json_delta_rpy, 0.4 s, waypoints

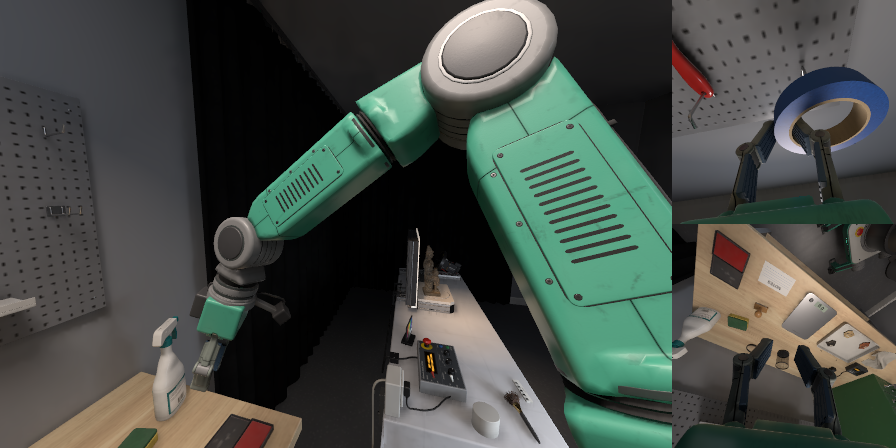R 491 -167 382, 22 26 -94, -76 64 0, 30. L 657 560 818, 83 45 34, -47 88 0, 18. Base. Head -45 7. Camera 108 -65 660, 70 -70 -13, -71 -70 0

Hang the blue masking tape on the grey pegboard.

{"right": {"position": {"x": 1.0, "y": 0.1, "z": -0.4}}, "left": {"position": {"x": 50.0, "y": 23.7, "z": -5.3}, "rotation": {"roll": 0.3, "pitch": -0.3, "yaw": 0.0}, "grip": 0.00}, "base": {"forward": -0.1, "left": 0.2, "turn_left": 0.0}}
